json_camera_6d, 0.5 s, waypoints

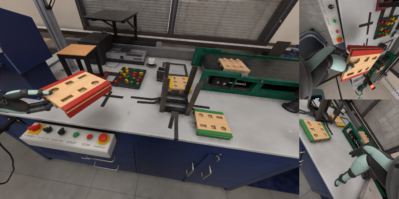R 575 73 359, -4 72 69, -19 -68 70, 81, tips 13 -10 103, 18 89 104, 3 90 105. L -283 -15 328, 87 -38 31, -3 -68 -73, 6, tips 13 -38 103, 20 -57 104, 6 -56 105. Base. Head -12 32. Camera 495, 4 -72 -69
{"right": {"position": [0.575, 0.073, 0.359], "rotation": [-0.980, 0.106, -0.168, -0.195, -0.684, 0.703], "gripper": 0.081, "thumb": [0.013, -0.010, 0.103], "index": [0.018, 0.089, 0.104], "middle": [0.003, 0.090, 0.105]}, "left": {"position": [-0.283, -0.015, 0.328], "rotation": [-0.486, -0.627, 0.609, -0.035, -0.682, -0.730], "gripper": 0.006, "thumb": [0.013, -0.038, 0.103], "index": [0.020, -0.057, 0.104], "middle": [0.006, -0.056, 0.105]}, "base": [0.000, 0.000, 0.000], "head": [-0.201, 0.551]}

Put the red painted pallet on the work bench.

{"right": {"position": [0.575, 0.073, 0.359], "rotation": [-0.980, 0.106, -0.169, -0.195, -0.684, 0.703], "gripper": 0.081, "thumb": [0.013, -0.010, 0.103], "index": [0.018, 0.089, 0.104], "middle": [0.003, 0.090, 0.105]}, "left": {"position": [-0.256, -0.139, 0.433], "rotation": [-0.637, -0.571, 0.517, -0.017, -0.660, -0.751], "gripper": 0.000, "thumb": [0.016, -0.064, 0.086], "index": [0.019, -0.045, 0.100], "middle": [0.005, -0.045, 0.101]}, "base": [0.000, 0.000, 0.000], "head": [-0.201, 0.551]}
